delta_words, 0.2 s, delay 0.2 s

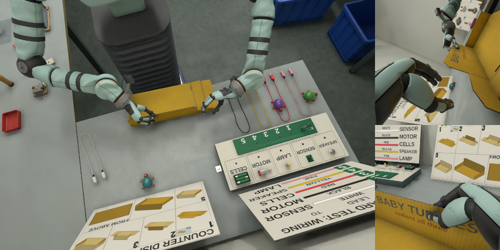R -175 775 307, 71 70 11, 19 -4 -98, 0, tips 15 35 103, 18 43 106, 3 42 105. L 40 772 322, -45 70 -55, 77 62 16, 40, tips 13 -13 105, 17 -65 105, 4 -65 105. Base. Camera 853, -5 94 33, 100 6 0

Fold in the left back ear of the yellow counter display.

R down 10 away 1 tipleft 1 open 1t504536475i497472482m501487492 L right 1 down 23 near 1 tipaway 0 close 20t500488499i500510500m500510500 B500500500
